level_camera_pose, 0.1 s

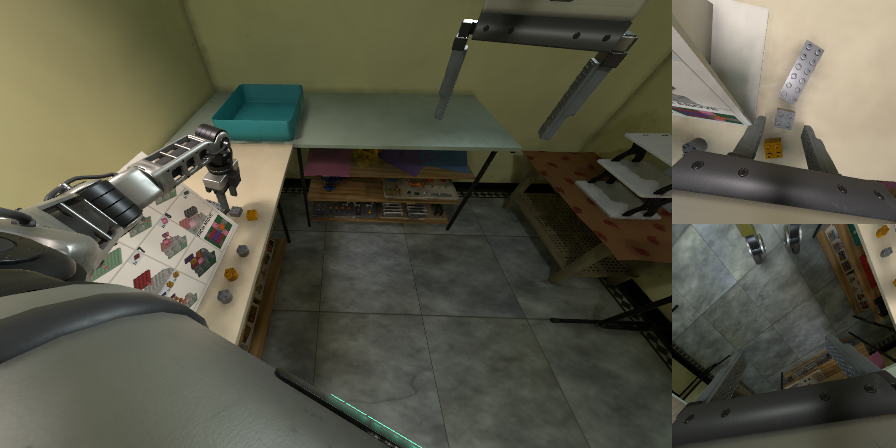R 193 126 279, 0 100 0, -91 0 42, 110. L -339 494 517, -17 98 2, 15 0 99, 50. Base. Head 25 50. Camera 1345, 0 77 64, 100 0 0
R548532320500600500409500542110 L415623379483598502515500599050 B500500500 E500500

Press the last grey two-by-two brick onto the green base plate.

L416626379483598503515500599050
